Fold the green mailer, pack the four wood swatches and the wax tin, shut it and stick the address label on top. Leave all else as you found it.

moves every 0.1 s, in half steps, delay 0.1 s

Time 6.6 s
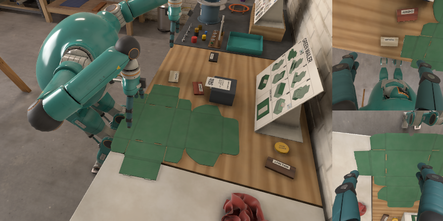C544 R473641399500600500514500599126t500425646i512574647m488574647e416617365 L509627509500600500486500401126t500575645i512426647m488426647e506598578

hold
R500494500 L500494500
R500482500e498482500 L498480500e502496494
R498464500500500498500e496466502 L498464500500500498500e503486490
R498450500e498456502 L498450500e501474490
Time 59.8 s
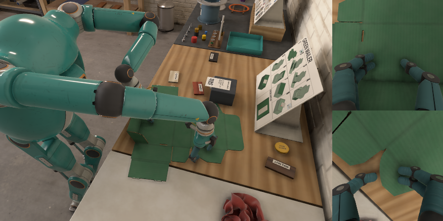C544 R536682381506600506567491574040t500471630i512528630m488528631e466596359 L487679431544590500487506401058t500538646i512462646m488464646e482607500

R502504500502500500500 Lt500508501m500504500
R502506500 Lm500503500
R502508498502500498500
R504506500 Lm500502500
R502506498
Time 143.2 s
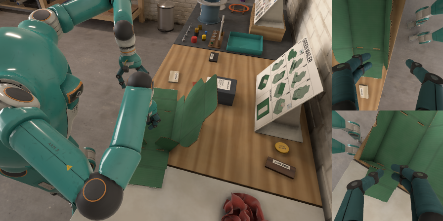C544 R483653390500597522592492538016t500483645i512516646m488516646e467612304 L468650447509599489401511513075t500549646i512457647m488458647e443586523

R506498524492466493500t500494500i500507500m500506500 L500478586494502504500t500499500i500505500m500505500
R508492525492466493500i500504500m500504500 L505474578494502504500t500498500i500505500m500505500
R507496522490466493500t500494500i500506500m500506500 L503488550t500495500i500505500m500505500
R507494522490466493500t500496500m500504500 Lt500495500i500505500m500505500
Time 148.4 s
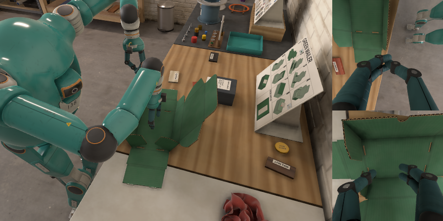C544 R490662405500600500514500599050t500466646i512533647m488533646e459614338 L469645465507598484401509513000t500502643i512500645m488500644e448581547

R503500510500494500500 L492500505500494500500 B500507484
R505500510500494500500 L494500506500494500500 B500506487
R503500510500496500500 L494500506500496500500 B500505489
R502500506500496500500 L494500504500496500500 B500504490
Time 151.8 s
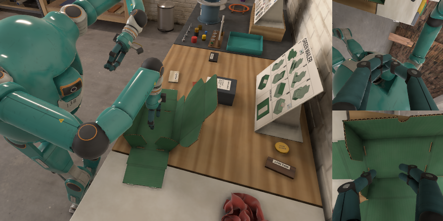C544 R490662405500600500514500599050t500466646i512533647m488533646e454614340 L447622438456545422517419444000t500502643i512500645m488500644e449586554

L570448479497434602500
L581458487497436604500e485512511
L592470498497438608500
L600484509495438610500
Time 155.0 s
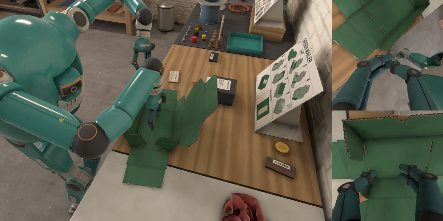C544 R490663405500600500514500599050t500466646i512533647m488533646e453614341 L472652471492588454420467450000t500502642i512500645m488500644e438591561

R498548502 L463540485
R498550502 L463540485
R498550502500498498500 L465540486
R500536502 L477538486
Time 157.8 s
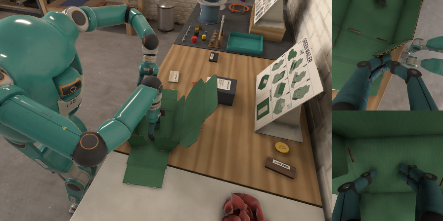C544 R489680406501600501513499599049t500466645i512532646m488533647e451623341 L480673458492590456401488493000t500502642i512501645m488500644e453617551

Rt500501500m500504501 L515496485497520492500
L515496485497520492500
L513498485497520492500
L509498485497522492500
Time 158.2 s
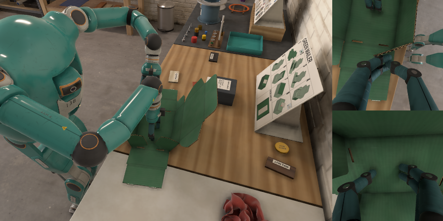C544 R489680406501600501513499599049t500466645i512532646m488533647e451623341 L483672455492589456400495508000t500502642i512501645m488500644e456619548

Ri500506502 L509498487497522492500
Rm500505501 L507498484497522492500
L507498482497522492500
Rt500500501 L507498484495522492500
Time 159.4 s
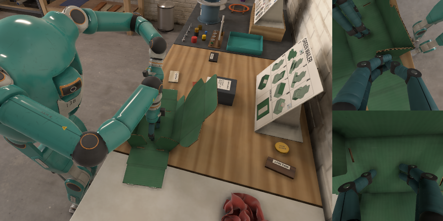C544 R489680406501600500513500599050t500466646i512533647m488533647e451623341 L484670445486587453418516554000t500502642i512501645m488500644e462624540

L499502486494520494500
L497504488494518494500
Ri500507501 L497504488494518494500
L497504488497518492500
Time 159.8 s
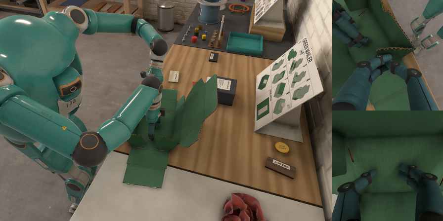C544 R489680406501600501513499599050t500466645i512533646m488533647e451623341 L484670442483586451428522565000t500502642i512501645m488500644e463626538

L497502486497518492500
L495502486494520494500
L495504488494520494500
L493504487493524491500
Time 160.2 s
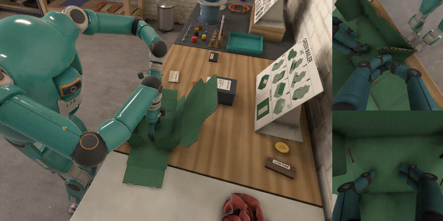C544 R489680406501600501513499599050t500466645i512533646m488533647e451623341 L482671439481585451439529574000t500502642i512501645m488500644e464628536

L491504485491528489500
L487506483491528487500
Ri500507502m500504501 L487508485493528489500
L491508489495522492500
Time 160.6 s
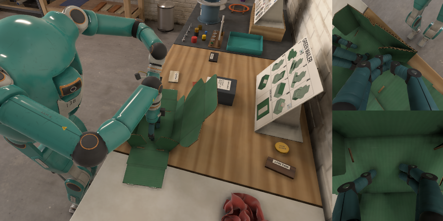C544 R489680406501600501513499599050t500466645i512533646m488533647e451623341 L480671436478584450457538582000t500502642i512501645m488500644e464630534

Rt500499501 L495508492494516494500
L496506496496510496500
hold
L502502500
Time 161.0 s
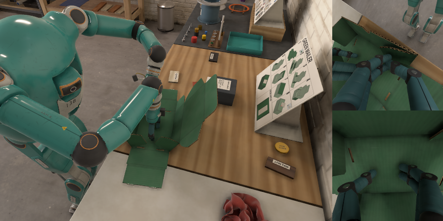C544 R489680406501600501513499599050t500466645i512533647m488533647e451623341 L478673434476583450470543585000t500502642i512501645m488500644e465631533

Rt500498500
hold
Ri500508501
L504502500
hold
Rt500498501 L504502500
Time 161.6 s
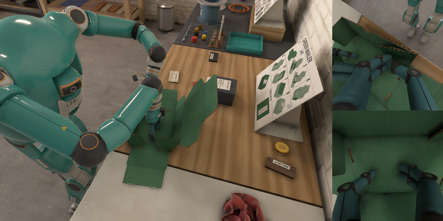C544 R489680406501600501513499599050t500466645i512533646m488533647e451623341 L478673434476583450470543585000t500502642i512501645m488500644e465631533

Ri500508502
hold
hold
L514498505504486506500
L523494510507474511500
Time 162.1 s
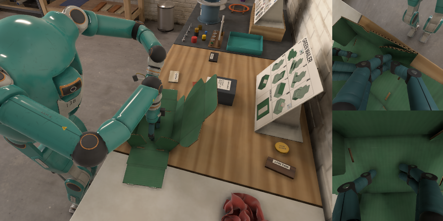C544 R489680406501600501513499599050t500466645i512533646m488533647e451623341 L478673434476583450470543585000t500502642i512501645m488500644e465631533

L523494514509472513500
L517496515509472513500
L513498517509472513500
L513498517507472511500
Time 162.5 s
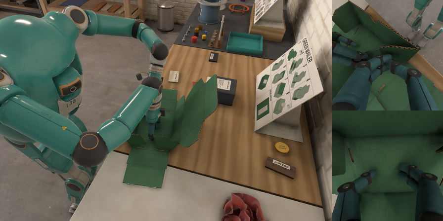C544 R489680406501600501513499599050t500466645i512533647m488533647e451623341 L482671437479584450450534580000t500502642i512501645m488500644e465629534

Rm500503501 L511498519507470511500
L509496519509468513500
L509496519509468513500
L509498521507472513500
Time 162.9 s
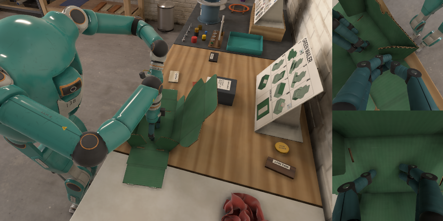C544 R489680406501600501513499599050t500466645i512533647m488533647e451623341 L484671441483586451431525568000t500502642i512501645m488500644e463627537

Ri500509502 L506500526505480508500
L506502532504490504500
L504504534500496502500
L506506536
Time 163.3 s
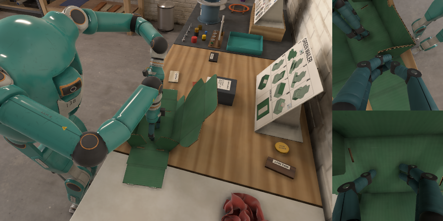C544 R489680406501600501513499599050t500466645i512533647m488533647e451623341 L485670447485587453420517557000t500502642i512501645m488500644e461625541

L522504538492504497500
Rt500497501 L540502539482510493500
L545500539479512491500
Ri500509501 L544500537478512493500
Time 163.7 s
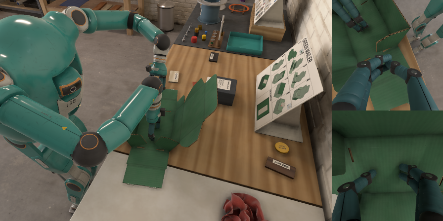C544 R489680406501600501513499599050t500466645i512533647m488533647e451623341 L489671454485584447422523558000t500502642i512501645m488500644e456623547

L544500535478510493500
L546502533479510491500
L551504521483514491500
L557508512485516491500
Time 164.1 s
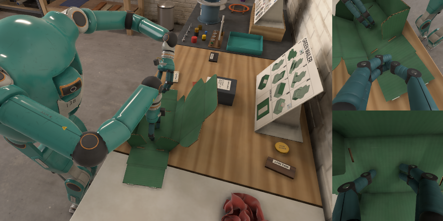C544 R489680406501600501513499599050t500466646i512533647m488533647e451623341 L499670462486575436429537559000t500502642i512501645m488500644e452625550

L562510504485516491500
L562510504487516491500
L564510506487516491500
Rm500504500 L564512504487516491500
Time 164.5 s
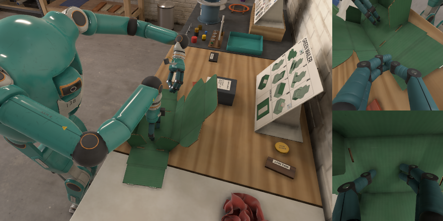C544 R489680406501600500513499599051t500466646i512534647m488533647e451623341 L511671463482568429439549562000t500502642i512501645m488500644e457631542

Ri500507501 L555516494490512493500
L545518481494508496500
Ri500506502 L542518479494504498500
Rm500502501 L538518478496504498500
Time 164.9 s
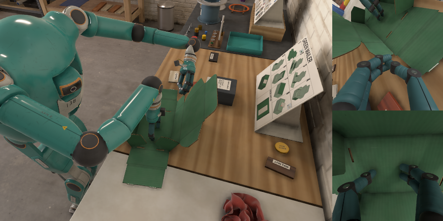C544 R489680406501600500513500599051t500466646i512534646m488534646e451623341 L522674462478563426447556563000t500502642i512501645m488500644e465634531

L522514473498504498500
Rm500501501 L506510470e511502485
Rt500498500 L498512472500502500500e504504494
Rm500501500 L496512476e502506494
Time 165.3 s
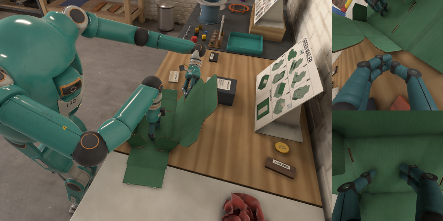C544 R489680406501600501513499599052t500465646i512534647m488535647e451623341 L527676456477562425450559564000t500502642i512501645m488500644e469635523

Ri500506501m500500501 L499506484
L500504494
hold
Rt500499500m500499500
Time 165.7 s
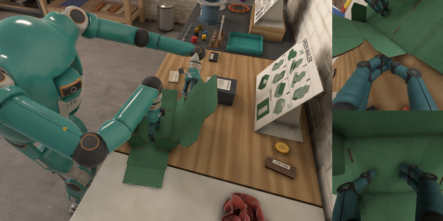C544 R489680406501600501513499599052t500465645i512533647m488534647e451624341 L526678453476561425450559564000t500502642i512501645m488500644e470636522

Rt500499501 L500500502
Rt500500501 L485494507504492502500
Ri500503501 L471490510506486504500
Rt500504500i500497500m500496500 L465488508506484506500
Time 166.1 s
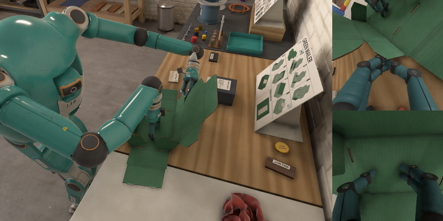C544 R489680406501600501513499599052t500465645i512534647m488535647e451624341 L523677454478563425447557563000t500502642i512501645m488500644e468636524

Rt500507499i500494499m500494499 L468490500504484506500
L468492494506484506500
Rt500506499 L469492490506482506500
Ri500497500 L471492488504482506500
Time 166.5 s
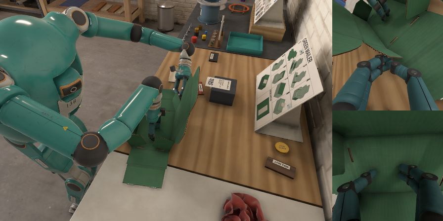C544 R489680406501600500513500599048t500466645i512532646m488532646e452624341 L516675454485565426437552558000t500502642i512501645m488500644e462635535

Rt500504500m500499501 L473492486504484506500
Rt500503500i500499501 L475492482506484506500
Rt500502500m500500501 L477494478504482506500
Ri500500501 L478496476504482506500
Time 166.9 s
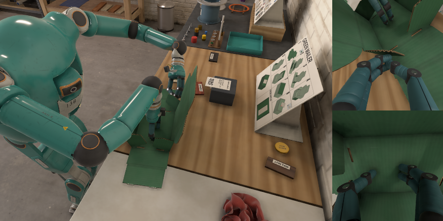C544 R489680406501600500513500599048t500466645i512531646m488531646e452624341 L510673451492568427428547551000t500502642i512501645m488500644e458634540

Rt500501500m500501500 L480498475506482506500
R500520496500500502500 L486498473505478508500
Ri500501501 L490498471503472510500e502486504
L496500476501472508500
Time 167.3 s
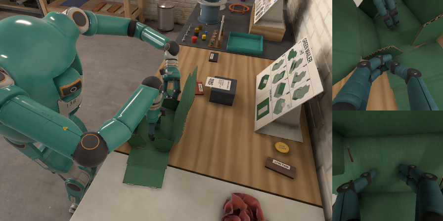C544 R489680406500600501513499599048t500466645i512532646m488531646e452624341 L506672445500570428418541540000t500502642i512501645m488500644e456632543

Rm500501501 L499500482502476506500
L499500486501478508500i500517490
L499500486501478508500
L499502486502478506500
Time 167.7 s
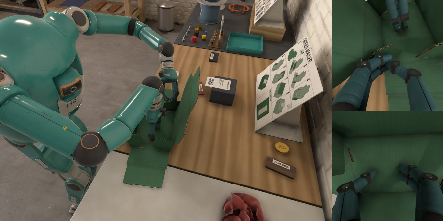C544 R489680406500600501513499599048t500466645i512532646m488531646e451623341 L506672442509571430410536525000t500502642i512501645m488500644e457630543

L499502484502480506500
L501502484502482506500
Rt500500501 L501502484502482504500
L503504486502480504500
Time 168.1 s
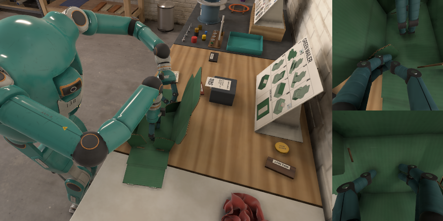C544 R489680406501600501513499599048t500466645i512532646m488531646e451623341 L505672439516572433406532512000t500502642i512501645m488500644e458630542

L505504486500480506500
L505506486500482506500
L505506484500482506500
L505506480500480506500
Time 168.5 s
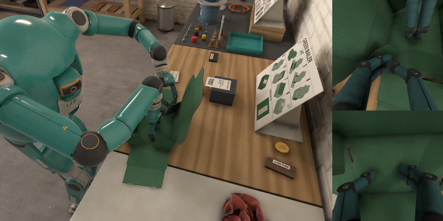C544 R489680406501600501513499599048t500466645i512532646m488531646e451623341 L506672436523573436404528499000t500502642i512501645m488500644e459632540

L508506476502480506500
L510504477502486504500
L511504479
L511504481
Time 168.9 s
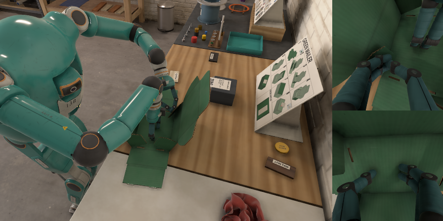C544 R489680406501600501513499599048t500466645i512532646m488531646e451623341 L507673431528574439404525487000t500502642i512501645m488500644e461636535

L509504485
L507502490
hold
hold
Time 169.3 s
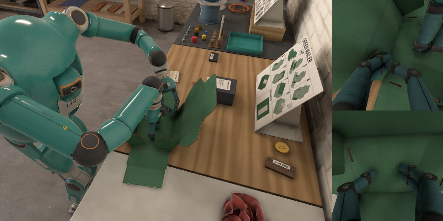C544 R489680406501600501513499599048t500466645i512532646m488531646e452623341 L508673429528574439404525487000t500502642i512501645m488500644e462637532

hold
L493500512
L486498525500502500500
L490496529500508498500
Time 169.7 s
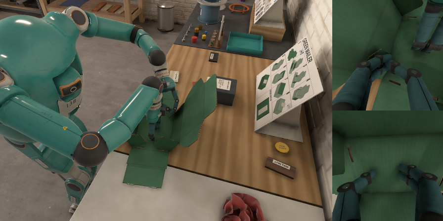C544 R489680406500600501513499599048t500466645i512532646m488531646e452623341 L507673430528574439404525487000t500502642i512501645m488500644e462637533

L494496524498516496500
L497496520498520494500
L499498520500522494500
L499500520500524494500
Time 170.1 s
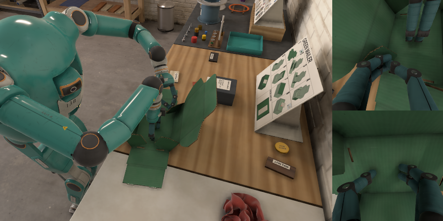C544 R489680406501600501513499599048t500466645i512532646m488531646e451623341 L505672435523573436404529498000t500502642i512501645m488500644e459633539

L501498520498528494500
L503498520499528492500
L503498518499528492500
L505500518500526494500e499488508
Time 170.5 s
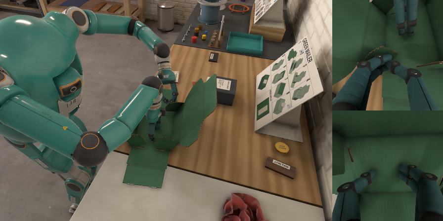C544 R489680406501600500513499599048t500466645i512532646m488531646e452623341 L505671440514572431408534517000t500502642i512501645m488500644e457630543

L507500520500522494500
L507502520498518494500
L507504520498518496500
L509504523
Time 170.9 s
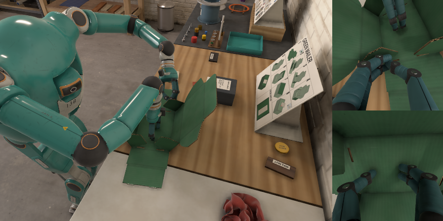C544 R489680406501600500513499599048t500466645i512532646m488531646e452624341 L506671444506571429413539531000t500502642i512501645m488500644e457628544

L509504523498504502500
L503504518489500509500
L499504514483496519500
L495504512478494525500
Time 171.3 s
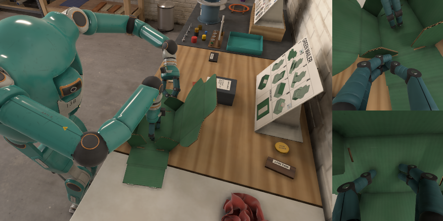C544 R489680406501600500513499599048t500466645i512532646m488531646e452624341 L506671448501567426413537532000t500502642i512501645m488500644e455629546

L495504510476496524500
L493504510474496522500
L495504512474496522500
L495504510476496524500
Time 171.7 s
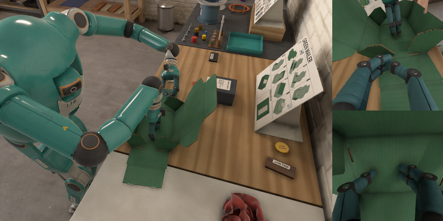C544 R489680406500600501513499599048t500466645i512532646m488531646e452624341 L504672451493552415406525523000t500502642i512501645m488500644e451635546

L493506508476496524500
L493504508476496524500
L495504510476494524500
L495504510476494524500
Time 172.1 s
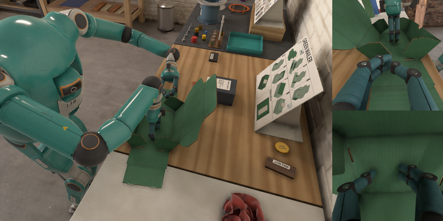C544 R489680406501600500513499599048t500466645i512532646m488531646e452624341 L503671452488535407402511517000t500502642i512501645m488500644e447642545

L493506508476496522500
L496504504485498513500
L500504502e500500500
hold
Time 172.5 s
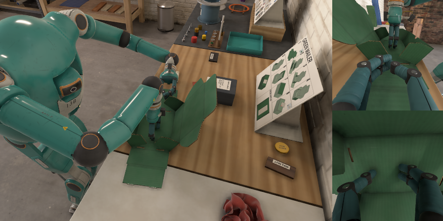C544 R489680406501600500513499599048t500466645i512532646m488531646e452624341 L501672454487520403401500513000t500502642i512501645m488500644e443648544

hold
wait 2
Lt500486491i500511494m500512494
Lt500510505i500483506m500484506
Lt500556506i500445506m500443506
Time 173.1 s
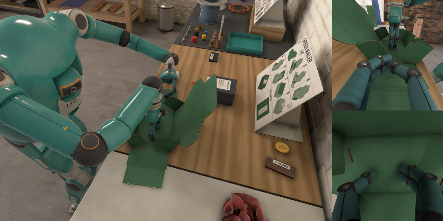C544 R489680406501600501513499599048t500466645i512532646m488531646e452623341 L501672454487520403401501513000t500502643i512500645m488500645e443647544

Lt500586492i500407489m500412492
Lt500582482i500413478m500415480
Lt500552478i500449480
Lt500525484i500479487
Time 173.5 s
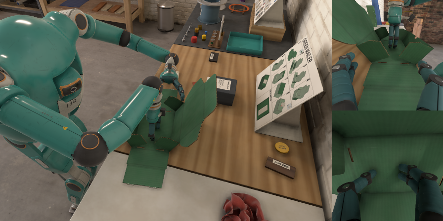C544 R489680406501600501513499599048t500466645i512532646m488531646e452623341 L501672454487521403401501513126t500585638i512412639m488414640e443647544

Li500491493m500490492
Lt500507494
hold
hold
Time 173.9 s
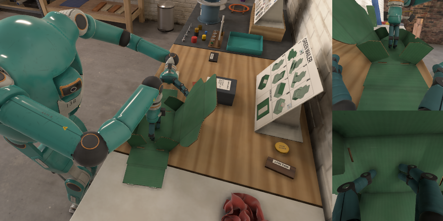C544 R489680406501600501513499599048t500466645i512532646m488531646e452623341 L501672454487521403401501513126t500601627i512399629m488399629e443647544

L501506490498508502500
L499510482496516502500
L500514476496520502500
L500514476496518500500
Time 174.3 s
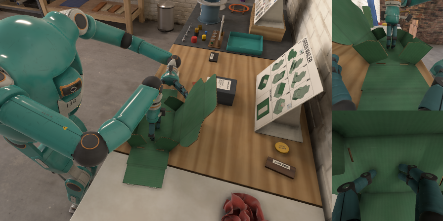C544 R489680406501600501513499599048t500466645i512532646m488531646e452623341 L501673452480518404402500521126t500602626i512399629m488398629e446648541

L500510472498510500500
L500506470
L498502470
L498502472
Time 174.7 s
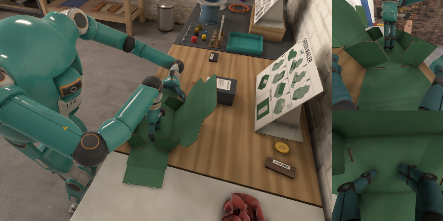C544 R489680406501600500513499599048t500466645i512532646m488531646e452623341 L500675446474517405404500527126t500602626i512399629m488398629e450651535

L498504472
L498506472
L493504484
L486502495
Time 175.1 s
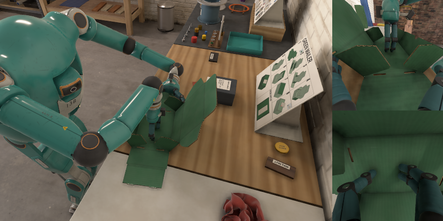C544 R489680406501600501513499599048t500466645i512532646m488531646e452623341 L499675440474517405404500527126t500602626i512399629m488398629e451652532

L484502503
L484502503
L486502501
L490502501i500498499
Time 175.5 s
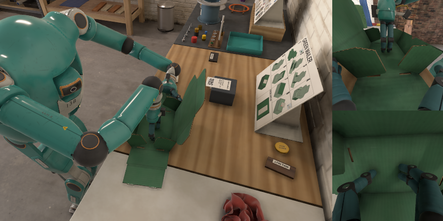C544 R489680406501600501513499599048t500466645i512532646m488531646e452623341 L495675440474517405404500527126t500602626i512399629m488398629e448653534

L492502501
L494502502
L494502502
L492500499
